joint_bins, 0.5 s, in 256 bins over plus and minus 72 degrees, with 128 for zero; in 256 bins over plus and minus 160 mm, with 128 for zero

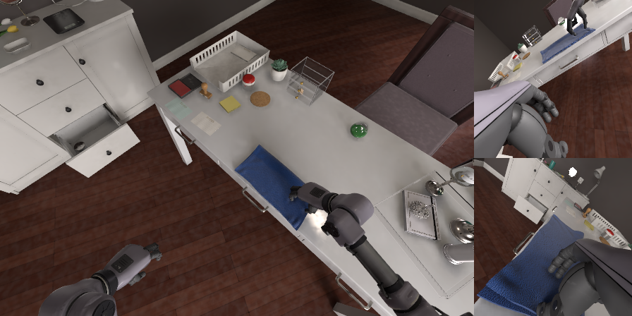R joints -27 27 124 30 -56 -10, 345 -315 779, 3 1 -100, 92 39 3, 49, tips 15 15 124, 23 79 125, 5 79 125, -11 40 66, -27 38 60. L joints -18 13 137 38 -89 -36, 321 217 847, 0 0 -100, -60 80 0, 40, tips 15 -19 124, 23 -74 125, 5 -74 126, -11 -40 66, -27 -38 59. Torso joints 450. Base. Head -20 62. Camera 220 -22 1544, 44 -16 -88, -34 -94 0

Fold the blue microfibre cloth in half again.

130 126 127 128 126 127 46 129 146 125 127 119 126 128 120 126 128 128 126 128 128 126 128 128 128 128 128 128 108 128 128 128 128 128 128 128 128 128 128 128 128 128 128 128 128 128 128 128 128 128
